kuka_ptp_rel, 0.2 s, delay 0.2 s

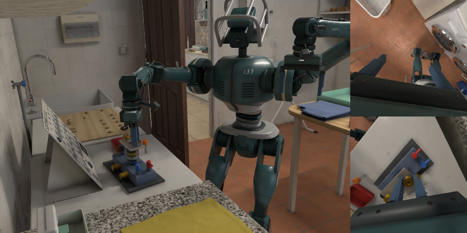R joints 103 14 -105 41 -73 92 -94, 628 -175 1000, 0 0 -100, 87 50 0, 25. L joints -1 126 29 114 134 -96 36, 319 313 1157, 0 0 -100, 0 -100 0, 110. Torso joints 355. Base. Camera 1408 499 1411, -80 -52 -30, -53 85 -5

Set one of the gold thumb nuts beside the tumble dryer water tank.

R: PTP_REL {A1 -0.44, A2 0.11, A3 1.46, A4 0.08, A5 -1.59, A6 0.26, A7 -25.14}
R: GRIP(16.1)
